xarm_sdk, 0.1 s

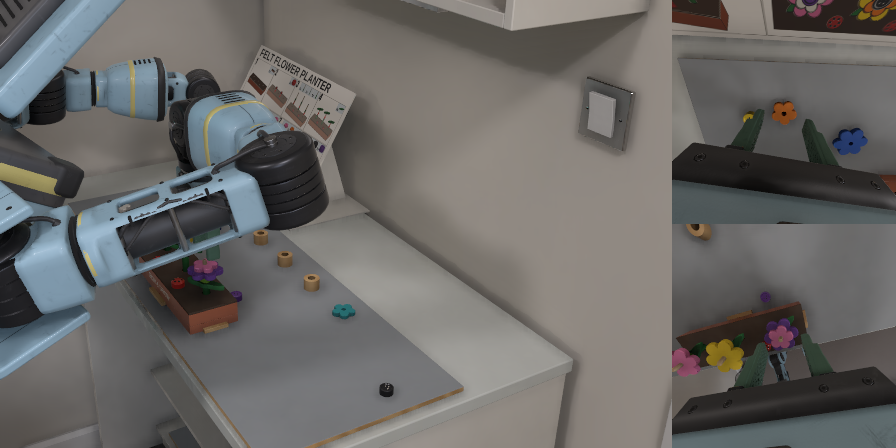R 435 -92 140, 0 0 -100, -20 -98 0, 48. L 673 285 49, 0 0 -100, -35 -94 0, 54. Base. Camera -214 -1161 784, 59 68 -44, 76 -65 1
right.set_servo_cartesian([434.8, -92.3, 139.9, -179.9, -0.1, -11.5])
right.set_gripper_position(368)
left.set_servo_cartesian([673.4, 284.8, 49.3, 179.9, 0.0, -20.7])
left.set_gripper_position(418)
base.move(0.0, 0.0, 0.0)

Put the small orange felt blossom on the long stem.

right.set_servo_cartesian([442.3, -127.9, 151.9, -180.0, -0.1, -16.1])
left.set_servo_cartesian([673.3, 284.8, 49.6, 179.9, 0.0, -20.7])
base.move(-0.1, 0.2, 0.0)
